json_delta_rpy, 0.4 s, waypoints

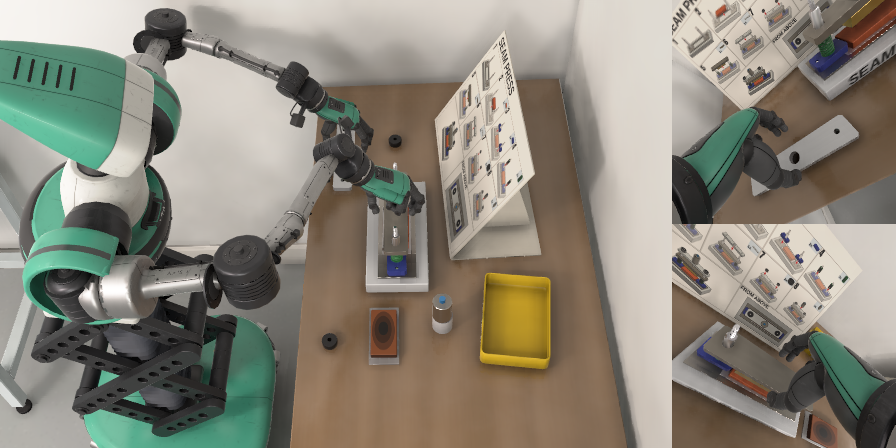R 580 104 922, 1 -1 -100, 100 2 1, 58, tips 16 10 124, 24 83 126, 7 84 126, -10 42 58, -22 41 52. L 466 361 841, 1 -1 -100, -100 3 -1, 64, tips 15 -7 124, 23 -86 125, 6 -87 126, -10 -40 66, -21 -40 59. Base. Camera 628 -962 2227, -10 61 -78, 99 5 -9

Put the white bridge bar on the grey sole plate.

{"right": {"position": {"x": -10.2, "y": -81.1, "z": 44.5}, "rotation": {"roll": 0.0, "pitch": 0.4, "yaw": 8.8}, "grip": 0.70, "thumb": {"thumb_x": -1.0, "thumb_y": -4.4, "thumb_z": 0.1}, "index": {"index_x": -1.0, "index_y": 4.6, "index_z": 0.0}, "middle": {"middle_x": 0.0, "middle_y": 4.6, "middle_z": -0.1}, "ring": {"ring_x": -0.1, "ring_y": -1.3, "ring_z": 5.8}, "little": {"little_x": 0.4, "little_y": -0.8, "little_z": 5.0}}, "left": {"position": {"x": -7.8, "y": 3.3, "z": -7.0}, "rotation": {"roll": 0.4, "pitch": 0.6, "yaw": 1.5}, "thumb": {"thumb_x": 0.0, "thumb_y": -0.3, "thumb_z": 0.0}, "index": {"index_x": 0.0, "index_y": 0.3, "index_z": 0.0}, "middle": {"middle_x": 0.3, "middle_y": 0.2, "middle_z": 0.0}, "ring": {"ring_x": -0.1, "ring_y": 0.0, "ring_z": 0.2}, "little": {"little_x": -0.5, "little_y": 0.0, "little_z": -0.6}}, "base": {"forward": 0.0, "left": -0.1, "turn_left": 0.0}}
